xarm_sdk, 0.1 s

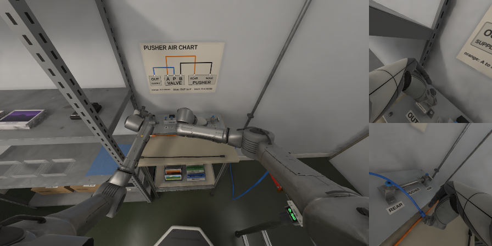R 707 -62 56, 11 -2 -99, 47 -88 7, 13, tips 15 30 134, 16 72 135, 7 47 80, -11 43 71. L 788 288 117, 69 -45 -56, -53 -85 2, 5, tips 17 -35 122, 19 -66 124, 7 -47 80, -11 -44 71. Base. Head 3 44. Camera 139 6 669, 71 4 -70, 5 -100 0
right.set_servo_cartesian([707.5, -61.7, 56.0, 175.7, -5.2, 28.6])
right.set_gripper_position(110)
right.move_thumb(15.1, 29.6, 134.0)
right.move_index(16.3, 71.7, 135.3)
right.move_middle(7.2, 46.8, 79.9)
right.move_ring(-10.9, 43.3, 71.3)
left.set_servo_cartesian([787.9, 287.8, 117.5, 177.9, -55.7, -30.5])
left.set_gripper_position(41)
left.move_thumb(17.2, -35.4, 122.0)
left.move_index(18.6, -66.1, 123.6)
left.move_middle(7.0, -47.2, 80.3)
left.move_ring(-11.0, -43.5, 71.4)
base.move(0.0, 0.0, 0.0)
head.move(3.1, 44.0)

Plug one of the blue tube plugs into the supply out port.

right.set_servo_cartesian([707.7, -61.5, 47.9, 176.8, -6.1, 26.3])
right.set_gripper_position(114)
right.move_thumb(15.3, 29.7, 134.0)
right.move_index(15.9, 71.5, 135.0)
right.move_middle(7.1, 46.7, 79.9)
right.move_ring(-10.9, 43.3, 71.4)
left.set_servo_cartesian([787.9, 287.5, 117.6, 177.9, -55.7, -30.5])
left.set_gripper_position(45)
left.move_thumb(17.4, -35.4, 122.2)
left.move_index(18.8, -65.5, 123.9)
left.move_middle(6.9, -47.2, 79.8)
left.move_ring(-11.0, -44.4, 70.7)
base.move(0.1, 0.0, 0.0)
